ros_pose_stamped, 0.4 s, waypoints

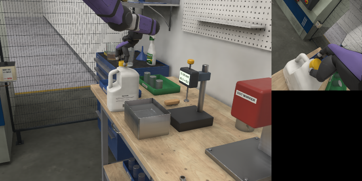R 568 -220 267, 1 0 -100, 77 64 1, 36, tips 20 23 121, 21 72 123, 4 76 123, -13 68 119, -28 71 108. Base. Camera -729 -158 593, 93 -10 -35, -10 -99 3
pose: {position: {x: 0.5682, y: -0.2201, z: 0.2669}, orientation: {x: 0.426, y: 0.905, z: 0.002, w: 0.007}}
gripper: {position: 0.0360}
thumb: {thumb_x: 0.0203, thumb_y: 0.0230, thumb_z: 0.1212}
index: {index_x: 0.0208, index_y: 0.0723, index_z: 0.1227}
middle: {middle_x: 0.0036, middle_y: 0.0757, middle_z: 0.1227}
ring: {ring_x: -0.0128, ring_y: 0.0677, ring_z: 0.1188}
little: {little_x: -0.0278, little_y: 0.0707, little_z: 0.1077}
base: {forward: 0.0000, left: 0.0000, turn_left: 0.000}

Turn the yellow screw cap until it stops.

pose: {position: {x: 0.5634, y: -0.2168, z: 0.2564}, orientation: {x: 0.467, y: 0.884, z: 0.000, w: -0.003}}
gripper: {position: 0.0210}
thumb: {thumb_x: 0.0199, thumb_y: 0.0631, thumb_z: 0.1028}
index: {index_x: 0.0199, index_y: 0.0503, index_z: 0.1173}
middle: {middle_x: 0.0047, middle_y: 0.0623, middle_z: 0.1191}
ring: {ring_x: -0.0122, ring_y: 0.0651, ring_z: 0.1183}
little: {little_x: -0.0280, little_y: 0.0707, little_z: 0.1077}
